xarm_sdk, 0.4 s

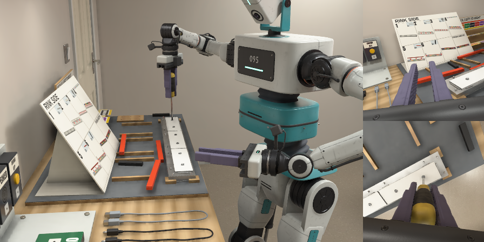R 267 -411 153, -1 -1 -100, -84 -54 1, 29. L 465 212 130, 69 -72 0, -72 -69 0, 24. Base. Camera 972 1128 531, -42 -86 -28, -90 44 -1
right.set_servo_cartesian([267.0, -410.8, 152.6, 179.6, -0.1, -57.5])
right.set_gripper_position(191)
left.set_servo_cartesian([465.5, 212.5, 130.1, 178.6, -89.8, -44.6])
left.set_gripper_position(159)
base.move(0.0, 0.0, 0.0)

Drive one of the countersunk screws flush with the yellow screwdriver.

right.set_servo_cartesian([267.2, -408.9, 151.7, 180.0, 0.2, -8.6])
right.set_gripper_position(124)
left.set_servo_cartesian([465.5, 212.7, 129.9, 196.9, -89.9, -63.0])
base.move(-0.1, 0.1, 0.0)
